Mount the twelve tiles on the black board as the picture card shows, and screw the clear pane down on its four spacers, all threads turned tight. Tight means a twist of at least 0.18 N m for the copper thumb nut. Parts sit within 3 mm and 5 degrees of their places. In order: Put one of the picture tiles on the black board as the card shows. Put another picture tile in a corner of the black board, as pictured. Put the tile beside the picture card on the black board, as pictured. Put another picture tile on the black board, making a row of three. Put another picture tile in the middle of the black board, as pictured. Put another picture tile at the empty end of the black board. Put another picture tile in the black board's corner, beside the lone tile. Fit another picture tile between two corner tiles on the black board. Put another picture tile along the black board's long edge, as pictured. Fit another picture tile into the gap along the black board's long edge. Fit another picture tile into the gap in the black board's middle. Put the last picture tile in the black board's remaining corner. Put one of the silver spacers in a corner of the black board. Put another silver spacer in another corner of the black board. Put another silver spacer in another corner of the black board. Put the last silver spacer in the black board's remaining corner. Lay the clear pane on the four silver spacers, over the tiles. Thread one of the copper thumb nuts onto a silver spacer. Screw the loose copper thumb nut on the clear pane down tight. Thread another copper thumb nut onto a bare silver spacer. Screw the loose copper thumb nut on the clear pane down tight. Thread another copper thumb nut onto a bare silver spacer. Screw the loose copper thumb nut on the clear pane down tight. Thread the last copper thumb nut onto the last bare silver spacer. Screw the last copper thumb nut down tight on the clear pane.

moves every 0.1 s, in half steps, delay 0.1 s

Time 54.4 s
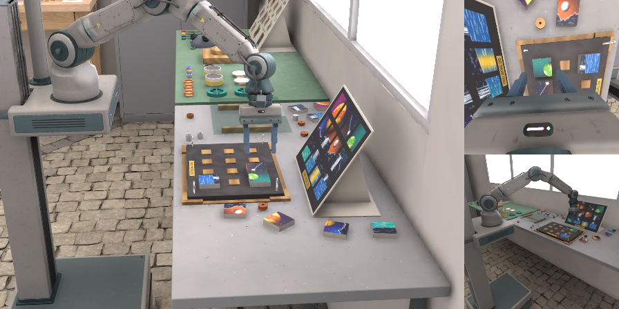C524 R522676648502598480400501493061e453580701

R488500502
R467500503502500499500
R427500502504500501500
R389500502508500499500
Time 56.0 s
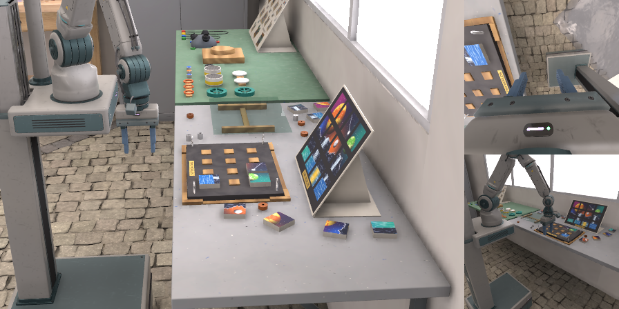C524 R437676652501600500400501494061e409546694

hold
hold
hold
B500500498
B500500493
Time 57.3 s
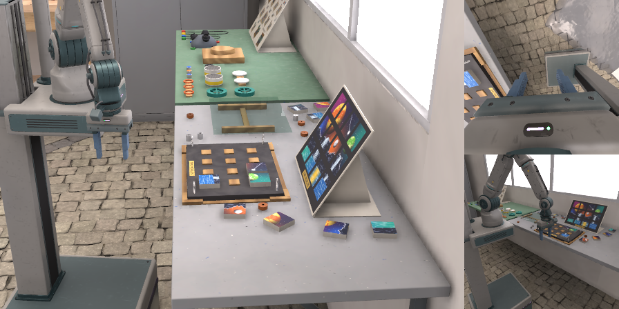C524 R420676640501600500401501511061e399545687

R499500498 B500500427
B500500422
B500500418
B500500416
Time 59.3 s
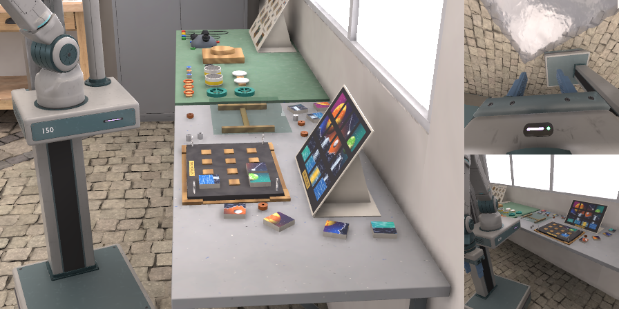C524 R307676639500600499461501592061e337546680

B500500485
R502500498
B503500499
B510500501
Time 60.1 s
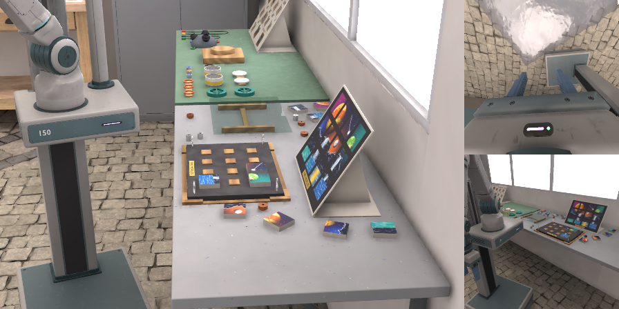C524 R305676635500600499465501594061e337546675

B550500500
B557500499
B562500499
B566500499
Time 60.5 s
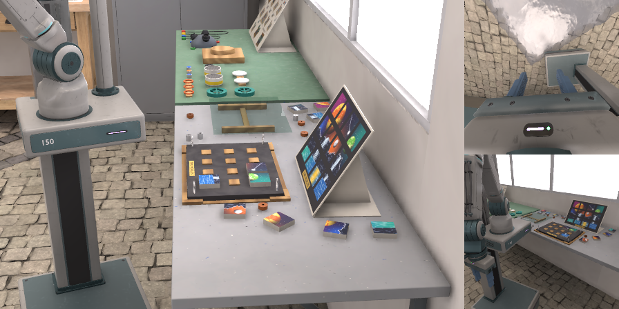C524 R312676616500600499465501594061e344546656

B570500499
B572500499
B574500499
B574500500
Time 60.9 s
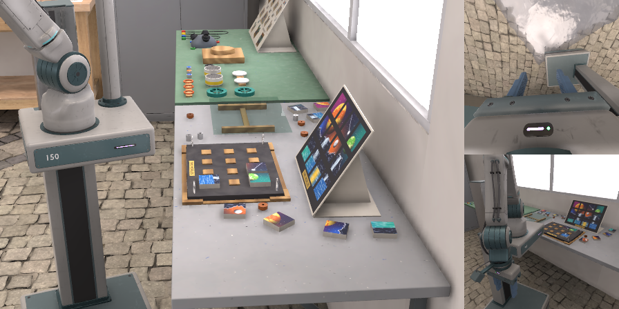C524 R322676590500600499466501594061e354546629

B574500500
B572500500
R500500498 B570500499
B566500499
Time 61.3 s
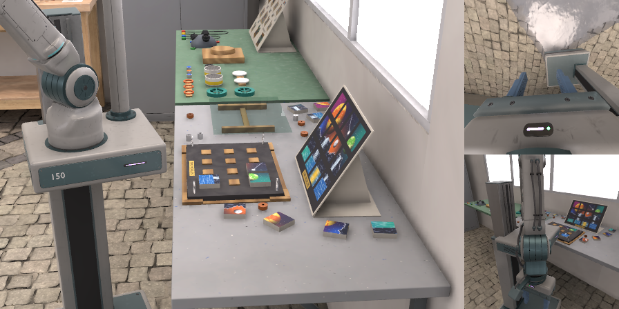C524 R334676561500600499466501594061e365546601

B562500499
B557500499
B550500500
B543500500
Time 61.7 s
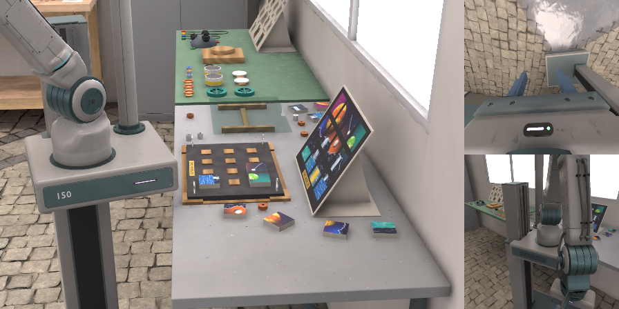C524 R343676536500600499466501594061e375545576

B536500500
B528500500
B520500500
B511500500
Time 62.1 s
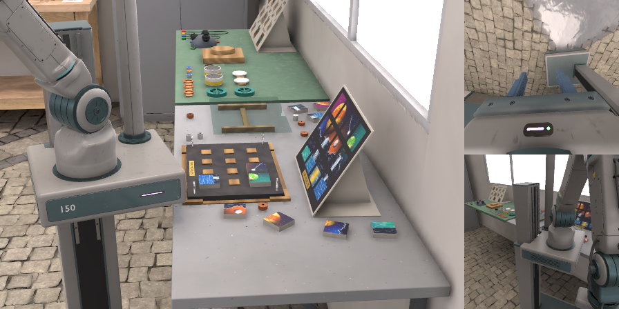C524 R348676522500600499466501594061e380545562

B504500501
B500500504
B499500510
B499500517
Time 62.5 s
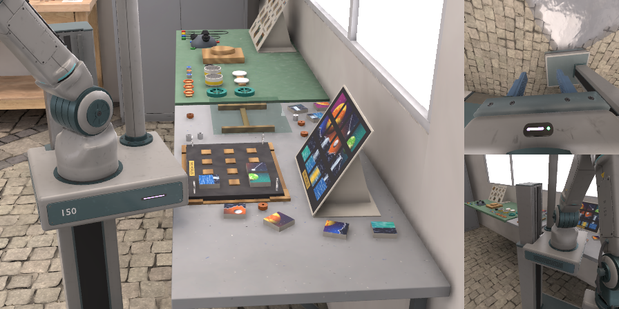C524 R350676519500600499466501594061e382545559

B500500522
R500500502 B500500527
B500500532
R500500500500498500500 B500500537
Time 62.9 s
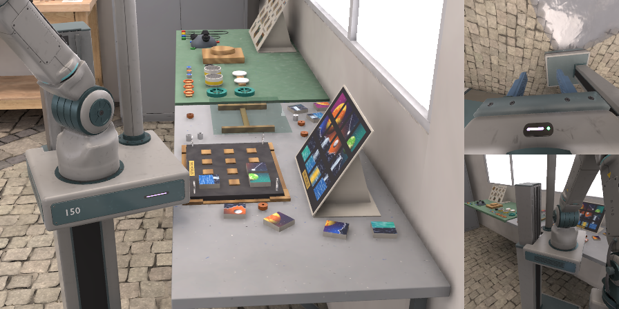C524 R355676516500600499460501592061e385545558

B500500542
B500500547
B500500552
B500500556
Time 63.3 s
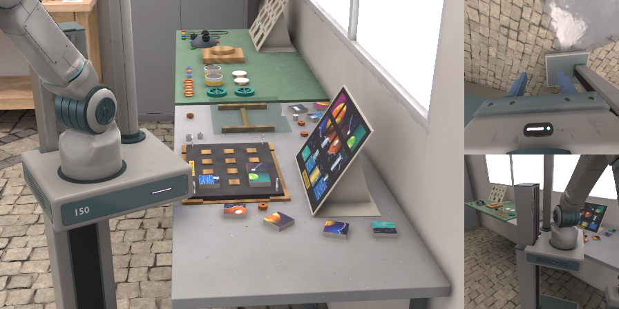C524 R367676510500600499449501586061e392546555

B500500560
B500500564
R499500502 B500500568
B500500572
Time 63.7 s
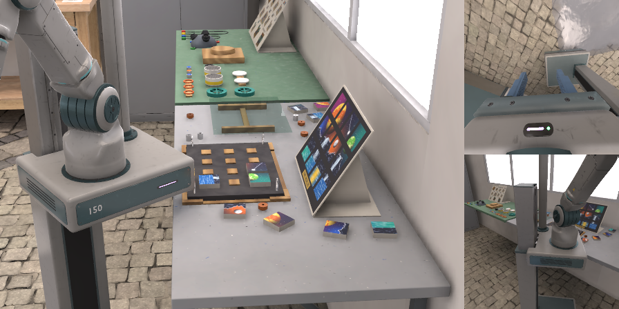C524 R386676504500600499435501576061e402546553

B500500575
B500500578
B500500581
B500500584
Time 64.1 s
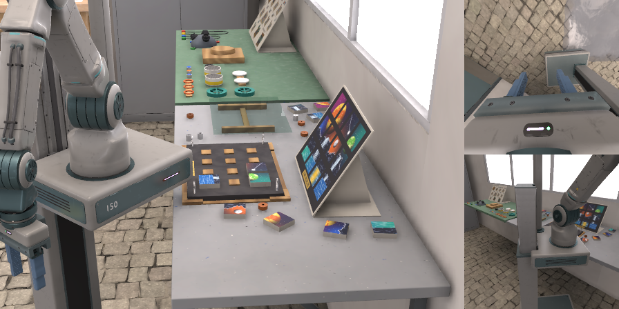C524 R410676502500600500421501561061e415545553

B500500586
B500500588
B500500589
B500500590
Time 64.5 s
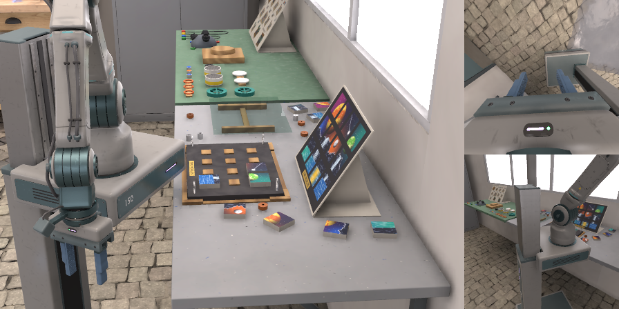C524 R437676505501600500408501540061e430545556

B500500591
B500500592
B500500592
B500500592
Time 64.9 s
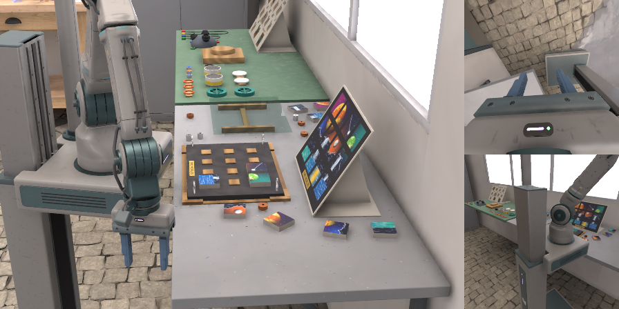C524 R464676516501600500401501515061e445545563

B500500591
B500500590
R498500501 B500500589
B500500588
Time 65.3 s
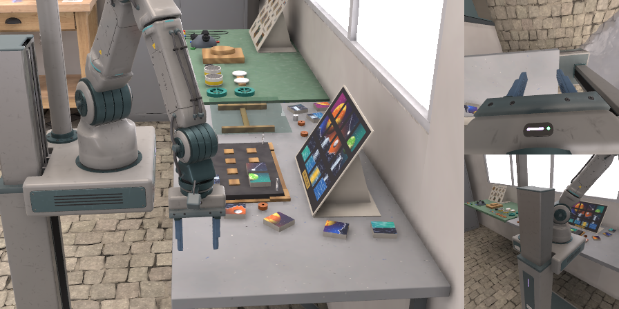C524 R488676533501600500401501489061e457545574

B500500586
B500500583
B500500580
B500500577
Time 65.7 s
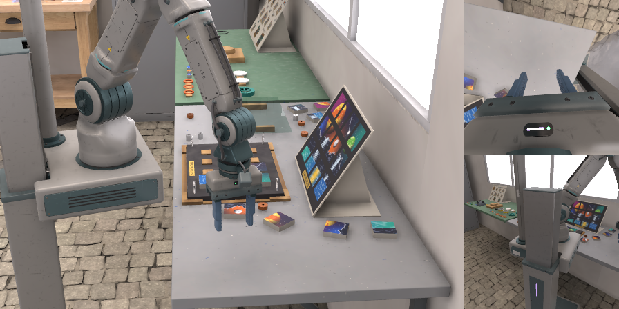C524 R505676555501600500406501465061e465545587

B500500574
B500500570
B500500566
B500500562
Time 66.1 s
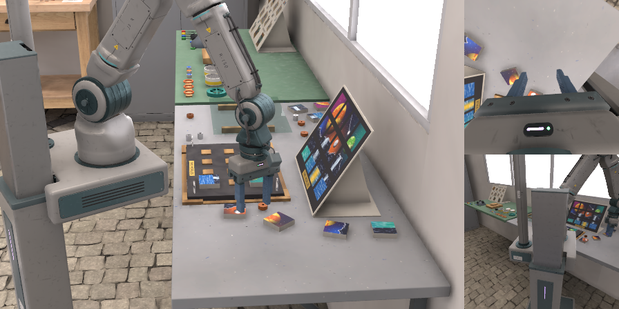C524 R516676577501600500416501446061e470545599

B500500558
R498498499 B500500554
B500500549
B500500544
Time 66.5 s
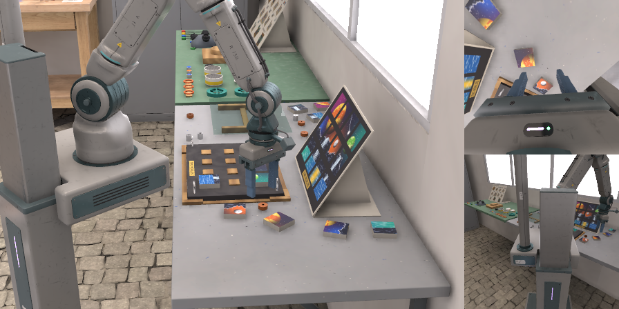C524 R521676595500600500427501432061e472545610

B500500539
B500500534
B500500529
B500500523
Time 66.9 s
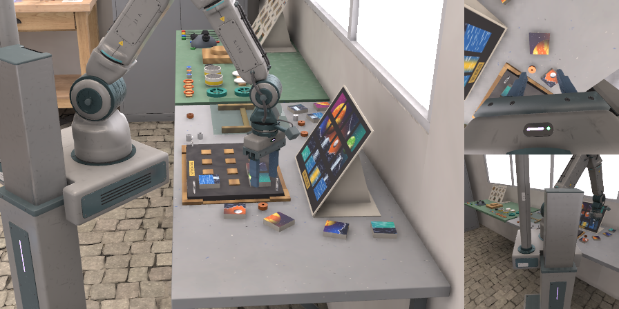C524 R522676608500600501435501424061e472545617

R498500499 B500500518
B500500512
R498500499 B500500507
hold
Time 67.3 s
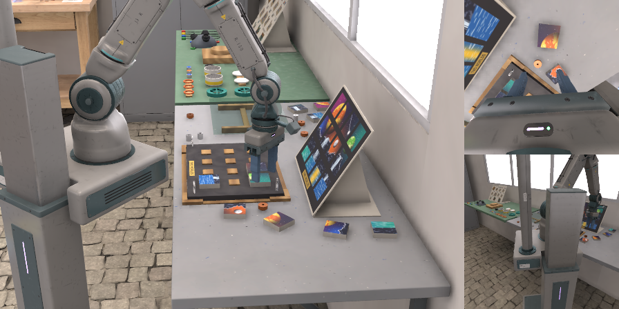C524 R523676614500600501439501420061e471545620

hold
hold
R502498492500502500500
R512500479500506500509
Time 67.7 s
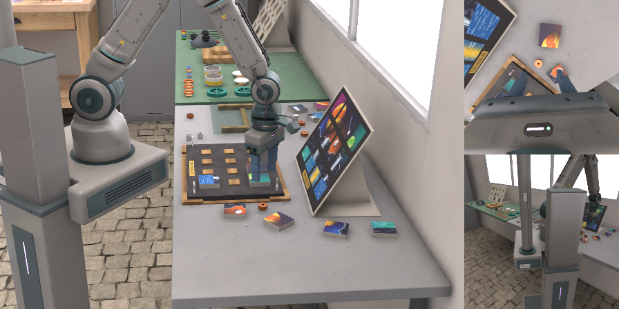C524 R523676615500600501440501420061e472545620

R527506458500516500500
R537518440500522500500
R535544439500524500500
R528566452500520500500
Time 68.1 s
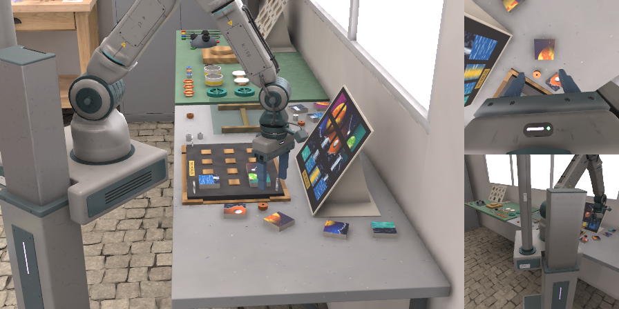C524 R529679605500600501431501428070e475549617

R515568474498512499500
R506556490498506499500
R500534500
R500518500
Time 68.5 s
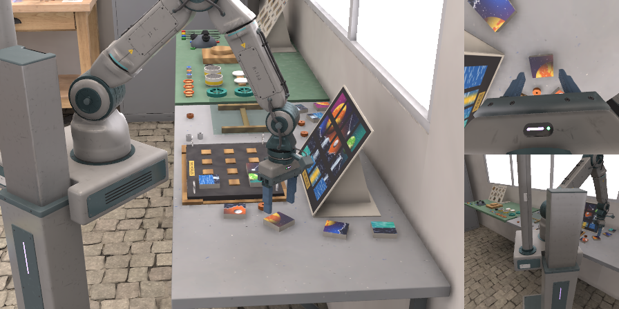C524 R532692600500600500425500434070e486558613

hold
hold
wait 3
R496498502
hold
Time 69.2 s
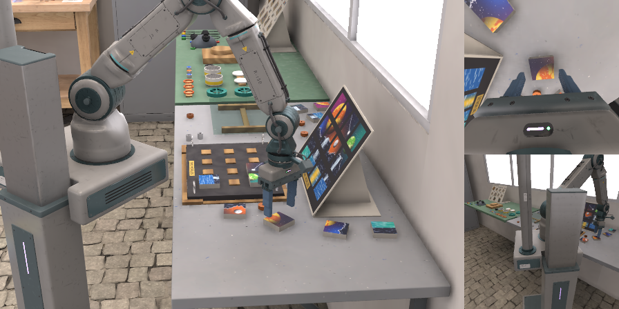C524 R532693600500600500425500434070e487559613

hold
hold
R498510499
R497520498
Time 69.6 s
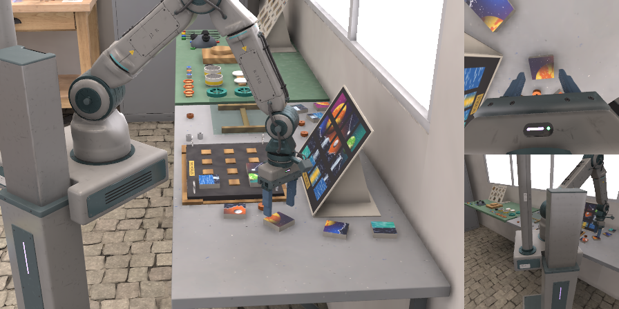C524 R532693600500600500425500434070e487559613

R498528496501498498500
R498530496
R498530499500498500500
R497524501
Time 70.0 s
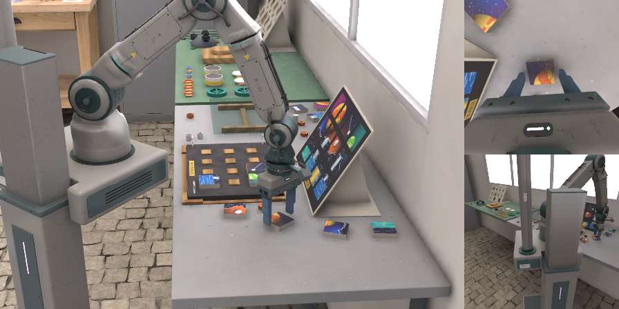C524 R532699599501600501426501433070e489562611

R497514501
R498506499
hold
hold
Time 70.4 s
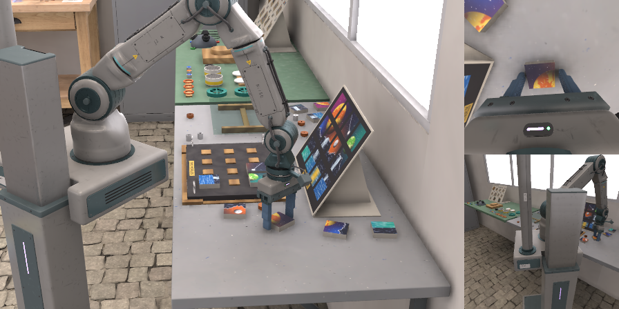C524 R532702599500600500426501433070e491565611

R499500502500500500477
hold
hold
hold
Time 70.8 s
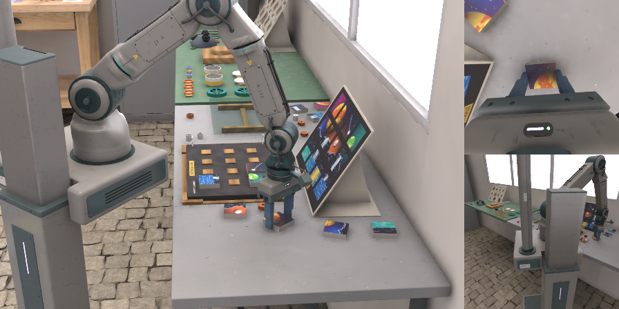C524 R532702599500600501426501433055e492565611

R497498501
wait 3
R498480499
R498458499
R500432504500502500500
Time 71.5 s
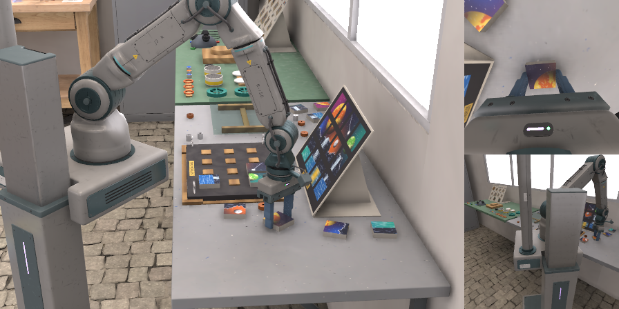C524 R532701599500600501426500433055e491564611

R496418519500504500500
R490416550500510500500
R481428584500518500500
R479460613500524500500e465466568
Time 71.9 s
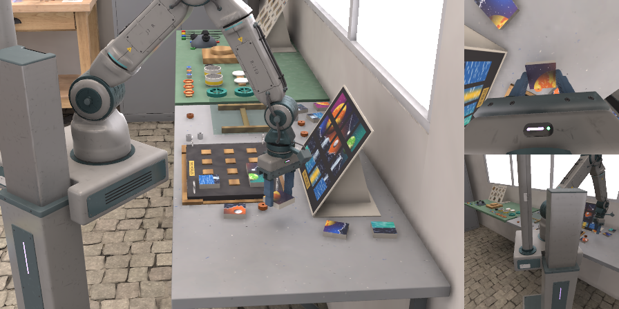C524 R531685603501600501424501436055e482554616

R478488626500526500500e482484571
R481502628500526500500
R483502629500528500500
R479500631500528500500
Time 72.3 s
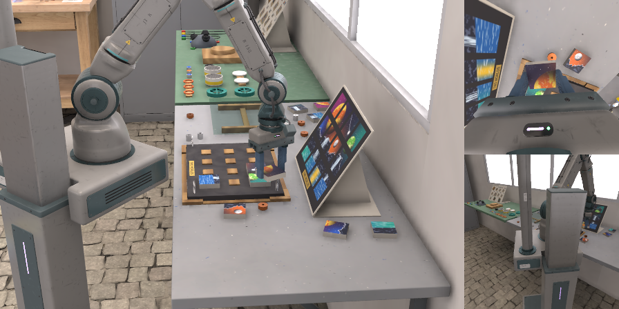C524 R527681628501600500413501450055e477549632

R475500631500528500500
R475498631502526501500
R478498630502526501500
R481500625500528500500
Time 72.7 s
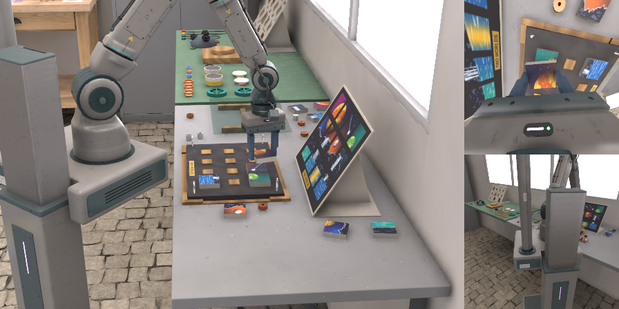C524 R523681655501600500405500469055e473549649

R481504616501528498500
R484524592501524498500
R488542565500518500500
R494552534500510500500
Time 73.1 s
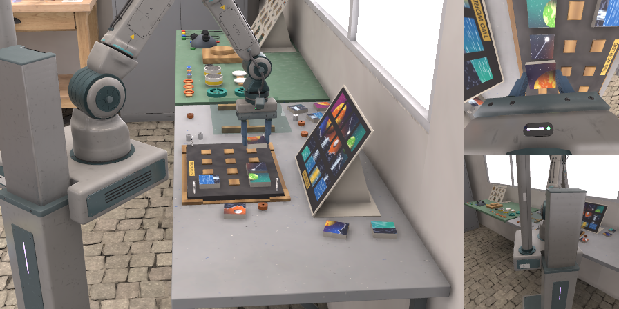C524 R519682679501600500401501487055e469553664

R497548512503506499500
R497532501503502499500
R499514497
R498504499
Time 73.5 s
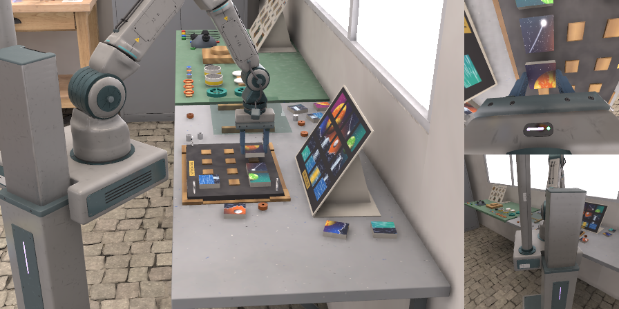C524 R519692684501600500400501493055e473559669

hold
R497498498
hold
hold
hold
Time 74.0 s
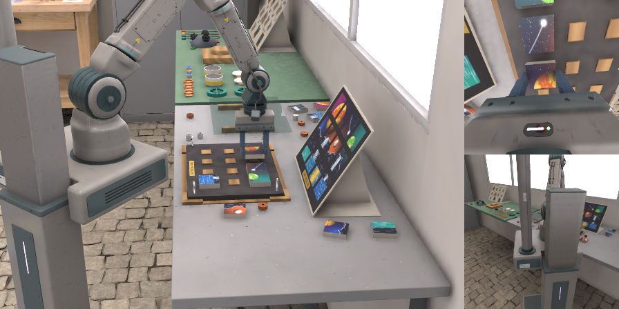C524 R519693684501600500400501493055e473559669

hold
hold
hold
R498500496
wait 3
R498506499
R498514499
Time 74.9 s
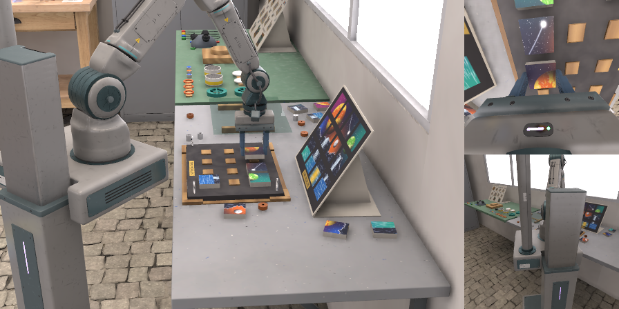C524 R519693683501600500400501493055e473559669

R498518499
R498516499
R498514499
R498512499
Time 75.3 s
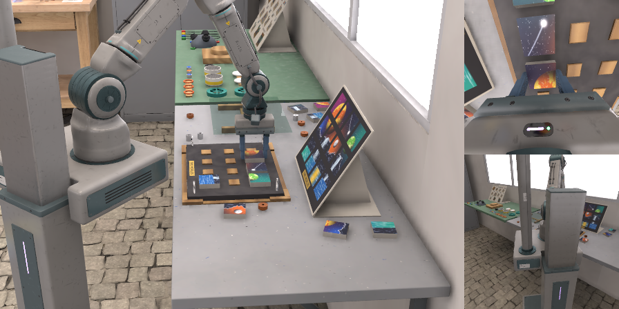C524 R519696684501600500400501493055e475561670

R498508499
hold
hold
R498502499500502500514
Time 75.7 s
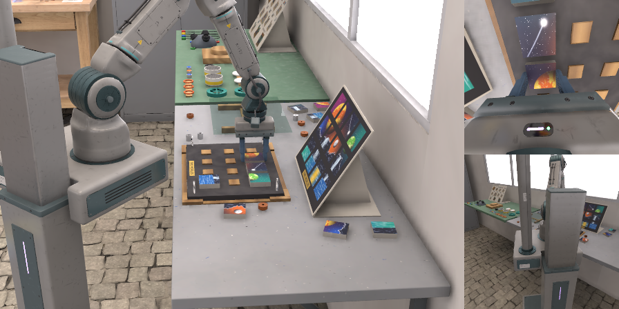C524 R519698684501600500400501493055e476562670

R498502499500502500506
hold
hold
hold
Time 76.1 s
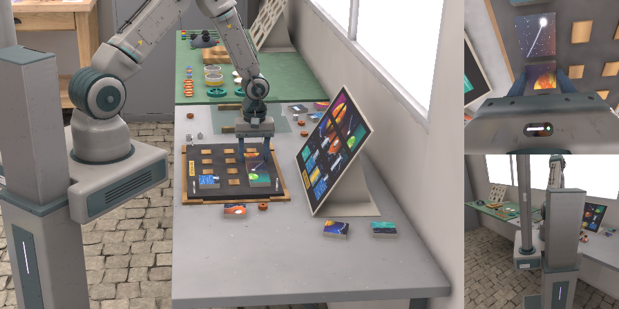C524 R519698684501600500400501494061e476563671

hold
R497486498e495490493
R498470496e486480488
R498450492e476468482
R497442482
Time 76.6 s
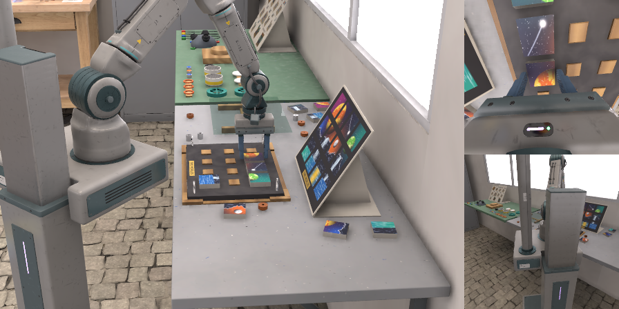C524 R518694683501600500400501494061e475560669

R490456453504500500500
R481478417506502501509
R477492388509502501500
R475494375509502501500
